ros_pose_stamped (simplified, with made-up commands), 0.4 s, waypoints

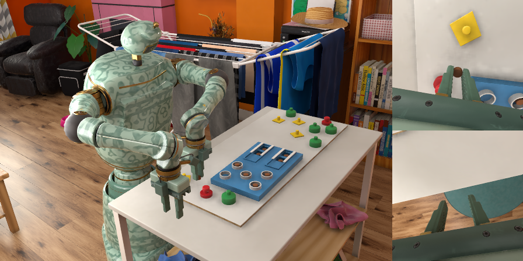R 642 -361 106, 0 0 -100, 100 -1 0, 41. L 525 -115 56, 0 0 -100, 5 100 0, 17. Base. Camera 1309 -978 786, -60 67 -43, 76 65 -6
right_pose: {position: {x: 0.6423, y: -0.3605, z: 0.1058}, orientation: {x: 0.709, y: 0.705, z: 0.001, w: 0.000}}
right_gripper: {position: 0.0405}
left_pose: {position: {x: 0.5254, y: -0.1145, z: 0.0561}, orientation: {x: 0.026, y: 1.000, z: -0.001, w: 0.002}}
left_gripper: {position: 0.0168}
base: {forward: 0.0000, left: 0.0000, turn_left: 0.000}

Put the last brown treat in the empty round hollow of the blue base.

right_pose: {position: {x: 0.6424, y: -0.3603, z: 0.1057}, orientation: {x: 0.709, y: 0.705, z: 0.001, w: 0.000}}
left_pose: {position: {x: 0.5662, y: -0.0607, z: 0.0744}, orientation: {x: 0.161, y: 0.987, z: 0.000, w: 0.001}}
left_gripper: {position: 0.0000}
base: {forward: 0.0000, left: -0.0001, turn_left: 0.000}
